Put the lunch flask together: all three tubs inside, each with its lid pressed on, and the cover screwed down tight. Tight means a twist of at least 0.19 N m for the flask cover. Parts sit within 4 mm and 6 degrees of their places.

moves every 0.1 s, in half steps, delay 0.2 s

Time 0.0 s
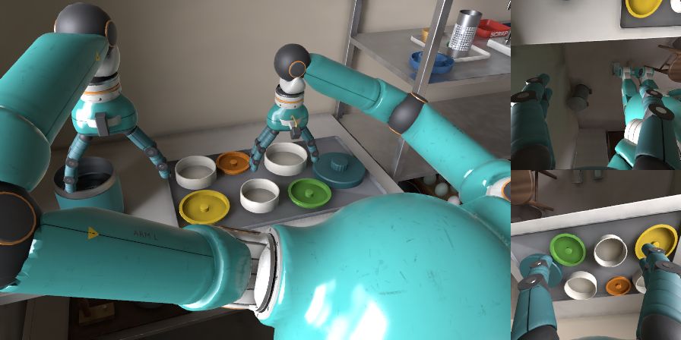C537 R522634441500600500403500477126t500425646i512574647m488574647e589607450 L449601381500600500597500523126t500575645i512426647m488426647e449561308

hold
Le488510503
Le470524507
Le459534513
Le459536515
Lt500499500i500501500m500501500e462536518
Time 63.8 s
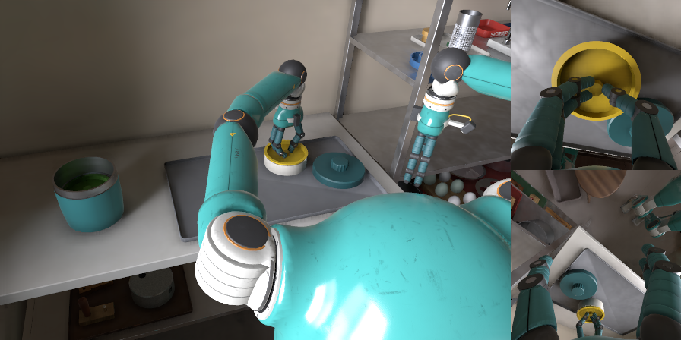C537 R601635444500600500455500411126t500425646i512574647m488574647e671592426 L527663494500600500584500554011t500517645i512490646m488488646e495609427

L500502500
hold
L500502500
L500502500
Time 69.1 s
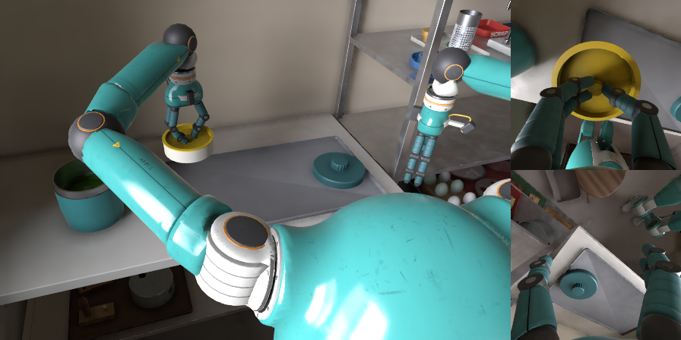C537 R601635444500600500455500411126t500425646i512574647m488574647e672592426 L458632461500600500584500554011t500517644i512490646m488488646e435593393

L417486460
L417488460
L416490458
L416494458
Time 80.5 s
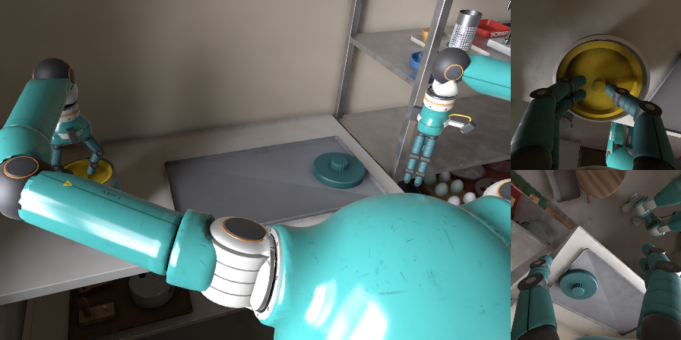C537 R601635444500600500455500411126t500425646i512574647m488574647e671592426 L404642435499600499584501554028t500523646i512478647m488478647e422595363

L502478504t500511500
L504472503500496500500
L508470503500490500500
L523466507500486500500
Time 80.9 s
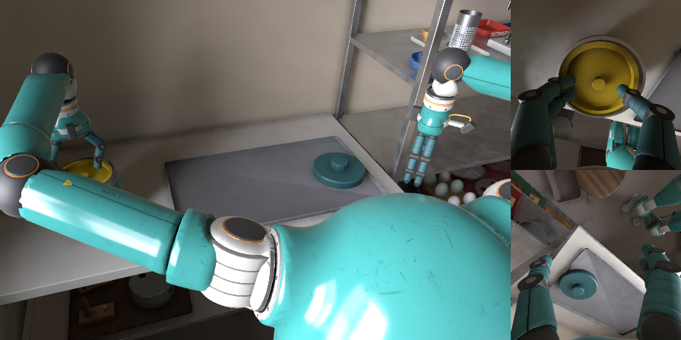C537 R601635444500600500455500411126t500425646i512574647m488574647e671592426 L404638435499600499584501555063t500541646i512462647m488462647e422594364

L542466513500482500500
L567480519500478500500
L585494526500474500500
L594502531500470500500
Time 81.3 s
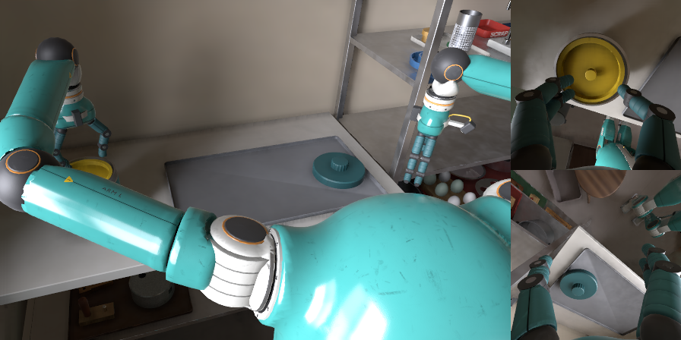C537 R601635444500600500454500411126t500425646i512574647m488574647e671592426 L411631437499600500576501564064t500541646i512460647m488460647e423592366

L597506531499470498500e511496532
L597506531501470497500
L597504531502470499500
L597504531500470500500
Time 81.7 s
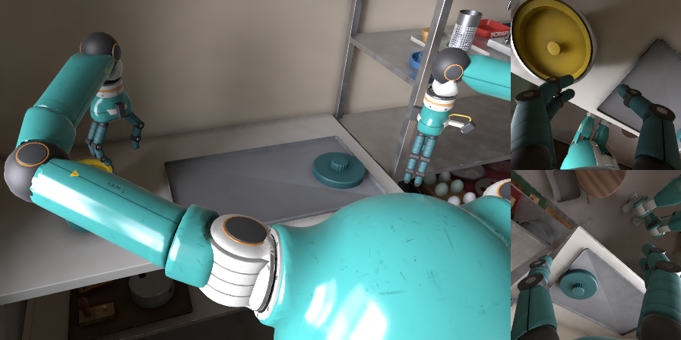C537 R601635444500600500454500411126t500425646i512574647m488574647e671592426 L432632444499600499561501580064t500541646i512460647m488460647e425592373

L597504531499468498500
L597506531499468498500
L597504531502470499500
L597504531502470499500e534498553
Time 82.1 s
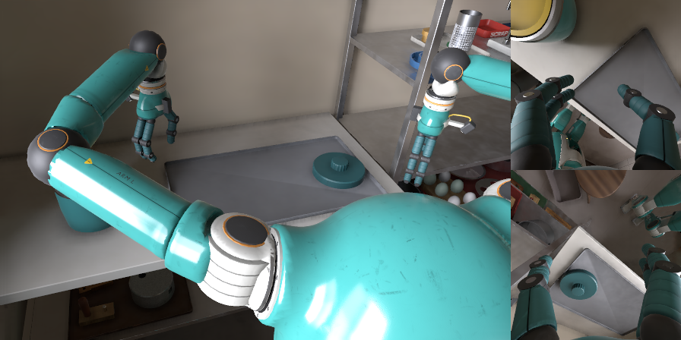C537 R601635444501600500455500411126t500425646i512574647m488574647e671592426 L454633451499600499540501592064t500541646i512460647m488460647e430593385

L596504530499470498500e539496554
L598506529499470498500e544498555
L598508529500468500500e547500557
L596508530500468500500e553500557
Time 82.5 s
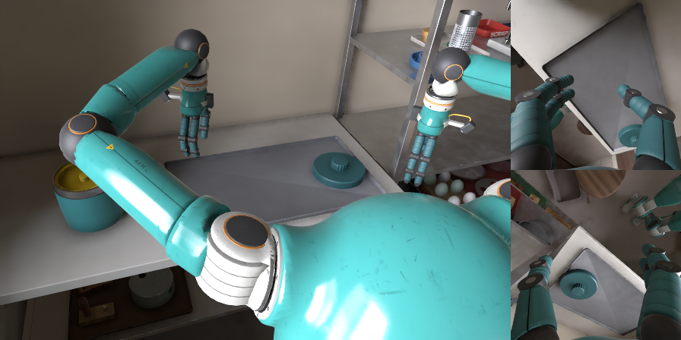C537 R601635444501600500455500411126t500425646i512574647m488574647e671592426 L475634457500600499519501598064t500541646i512460647m488460647e439593397

L596508530502470499500e556498553
L596510530502470499500
L595512532500470500500
L595514532500470500500
